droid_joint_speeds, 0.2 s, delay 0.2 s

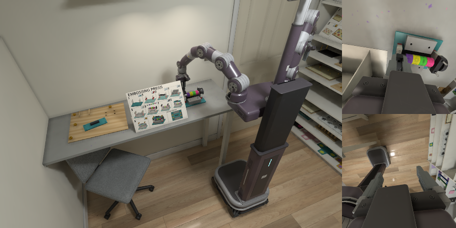R joints 59 9 4 115 0 52 -59, 231 -471 329, 0 0 -100, 0 -100 0, 94. L joints 23 49 19 67 0 46 -23, 519 378 131, -1 0 -100, -1 -100 0, 17. Torso joints 906. Base. Camera -841 913 1094, 73 -22 -65, -34 -94 -5

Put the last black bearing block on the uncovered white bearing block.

[0.00, 0.00, 0.00, 0.00, 0.00, 0.00, 0.00, 0.00, -0.01, 0.01, 0.01, 0.00, 0.00, -0.02, 0.01, 1.00, 0.000, 0.000, 0.000, 0.00]
